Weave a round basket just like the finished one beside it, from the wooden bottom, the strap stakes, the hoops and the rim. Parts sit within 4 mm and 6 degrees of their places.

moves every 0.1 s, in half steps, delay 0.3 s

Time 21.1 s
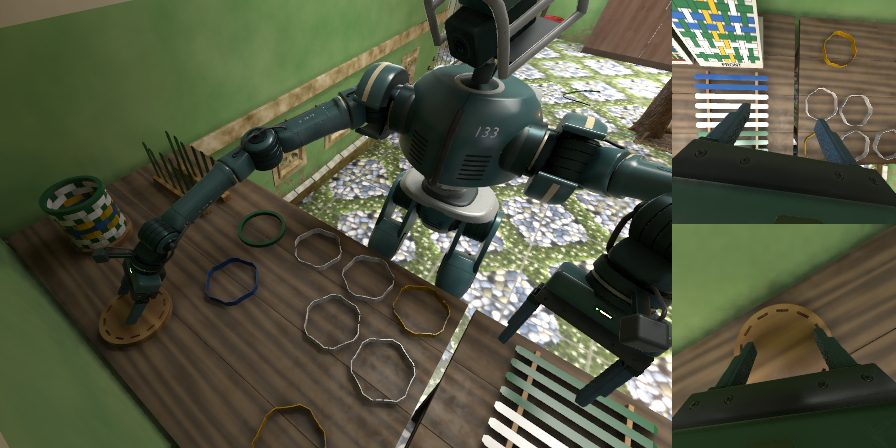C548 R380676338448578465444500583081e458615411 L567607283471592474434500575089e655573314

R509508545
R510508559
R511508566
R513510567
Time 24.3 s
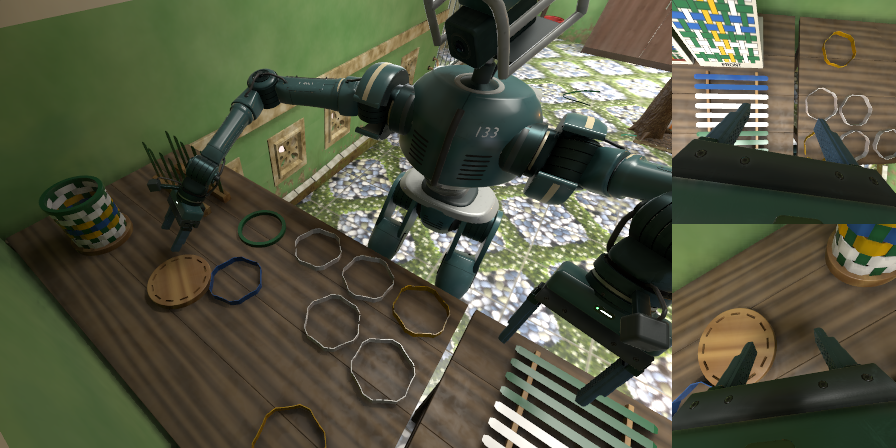C548 R392668385447577465444500583081e453604468 L567607283471592474434500575089e655573314

R601498448511476488500e494496481
R612498443512474486500e491492473
R615498442514474487500
R614500444514474487500
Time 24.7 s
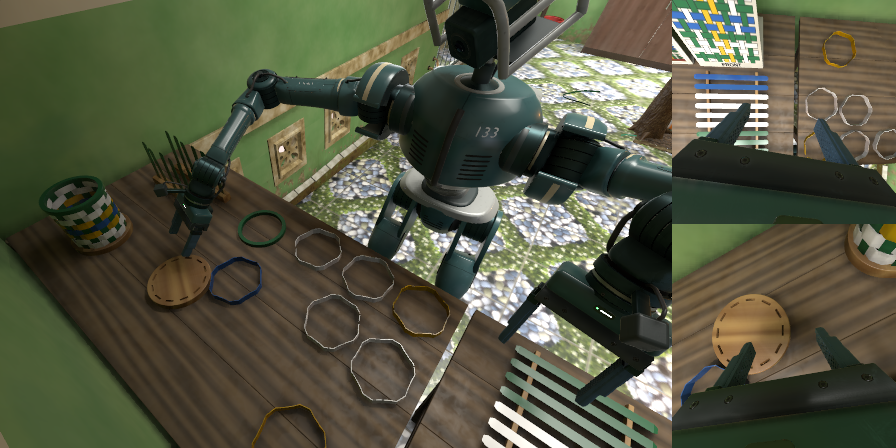C548 R402668379454581463438500578085e453604468 L567607283471592474434500575089e655573314

R614500444513474488504
R612500443514474489500
R616500440514474489500e491496426
R618500441514472489500
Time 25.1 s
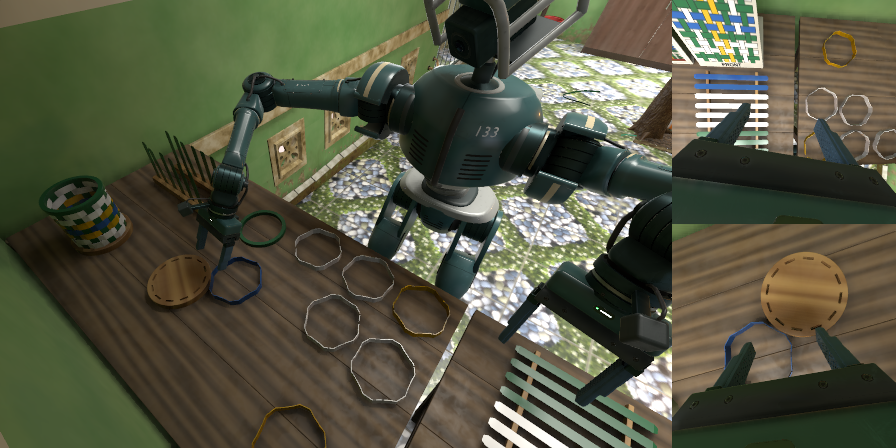C548 R426668367469588464424500565085e451603460 L567608283471592474434500575089e655573314

R616502445516472490500
R616500445518474491500
R614500444517474493504
R612498443517474493500
